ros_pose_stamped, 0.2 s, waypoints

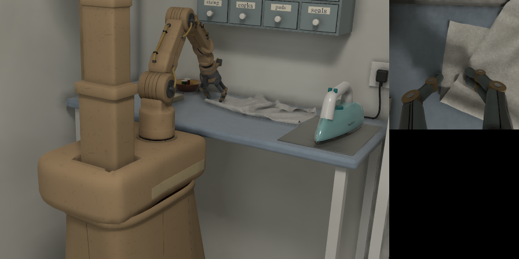R 500 60 18, 49 4 -87, 9 -100 1, 34, tips 0 -25 122, 10 23 123, -10 25 123. Camera -1126 -861 472, 81 50 -30, 53 -85 3
pose: {position: {x: 0.4999, y: 0.0597, z: 0.0183}, orientation: {x: -0.966, y: -0.044, z: -0.253, w: 0.008}}
gripper: {position: 0.0343}
thumb: {thumb_x: 0.0000, thumb_y: -0.0246, thumb_z: 0.1221}
index: {index_x: 0.0097, index_y: 0.0234, index_z: 0.1227}
middle: {middle_x: -0.0097, middle_y: 0.0248, middle_z: 0.1228}

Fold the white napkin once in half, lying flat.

pose: {position: {x: 0.4870, y: 0.0687, z: 0.0173}, orientation: {x: -0.969, y: -0.052, z: -0.242, w: 0.014}}
gripper: {position: 0.0335}
thumb: {thumb_x: 0.0000, thumb_y: -0.0248, thumb_z: 0.1216}
index: {index_x: 0.0097, index_y: 0.0237, index_z: 0.1228}
middle: {middle_x: -0.0097, middle_y: 0.0220, middle_z: 0.1229}
